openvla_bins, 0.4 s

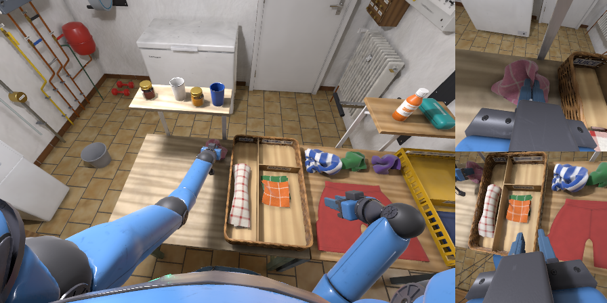R 355 167 664, -16 6 99, 98 -13 16, 30. L -66 -16 1058, 13 -24 96, 98 14 -10, 6. Base. Head 6 54. Camera 918, 0 -58 -81

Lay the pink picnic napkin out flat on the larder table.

111 128 141 147 104 114 93 120 136 88 131 129 129 15 128 128 128 128 128
